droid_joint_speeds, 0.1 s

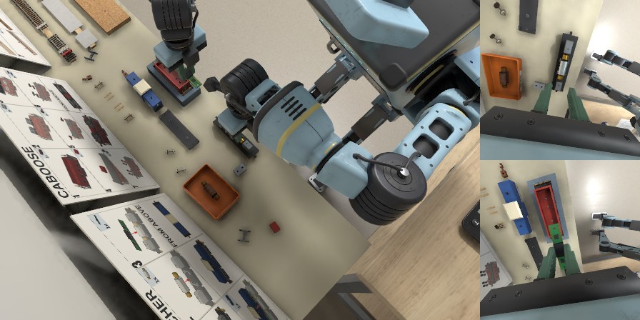R joints 138 40 -89 102 -76 97 -35, 503 -182 117, 0 1 -100, -99 -16 -1, 17. L joints 141 16 -96 98 108 -88 -1, 468 20 92, 0 2 -100, -99 -15 0, 31. Torso joints 331. Camera 681 310 888, -19 -28 -94, -83 56 1

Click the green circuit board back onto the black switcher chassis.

[0.05, -0.64, 0.04, -0.10, 0.09, -0.09, 0.54, 1.00, 0.16, 0.76, -0.03, 0.59, 0.06, -0.08, -0.16, 0.72, -0.014]
